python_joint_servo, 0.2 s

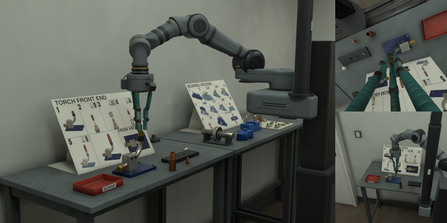R joints -12 -49 54 64 -21 73 19, 444 448 1016, 0 0 -100, -38 93 -1, 19. Torso joints 872. Base. Camera -574 1620 1306, 60 -79 -15, -80 -61 0
arm.servo_j([-0.215, -0.852, 0.940, 1.123, -0.360, 1.271, 0.330])
arm.gripper.move(0.019)
torso.move(0.872)
base.move(0.000, 0.000, 0.000)

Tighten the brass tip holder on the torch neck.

arm.servo_j([-0.200, -0.871, 0.949, 1.106, -0.364, 1.279, -0.152])
